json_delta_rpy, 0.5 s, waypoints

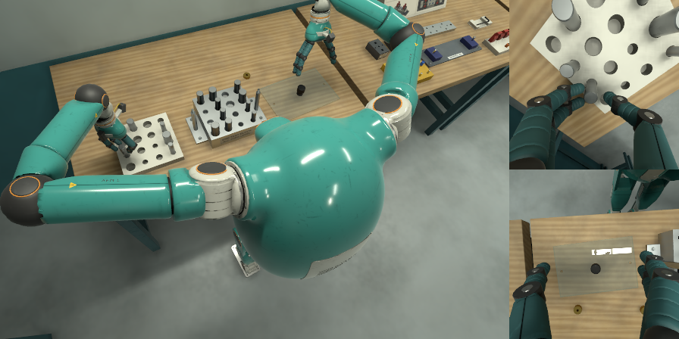R 371 -273 1048, -34 1 -94, 2 100 0, 126, tips 0 -75 146, 12 74 147, -12 74 147. L 369 419 940, 0 0 -100, -71 -70 0, 27, tips 0 22 145, 12 -22 147, -12 -21 147. Base. Camera -211 302 1771, 37 -26 -89, -43 -90 8

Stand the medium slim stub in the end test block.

{"right": {"position": {"x": 0.1, "y": 0.1, "z": -0.3}, "middle": {"middle_x": 0.0, "middle_y": -0.1, "middle_z": 0.0}}, "left": {"position": {"x": 1.2, "y": 0.0, "z": -4.9}, "grip": 0.00, "thumb": {"thumb_x": 0.0, "thumb_y": -8.7, "thumb_z": 0.0}, "index": {"index_x": 0.0, "index_y": 10.9, "index_z": 0.1}, "middle": {"middle_x": 0.0, "middle_y": 9.6, "middle_z": 0.2}}}
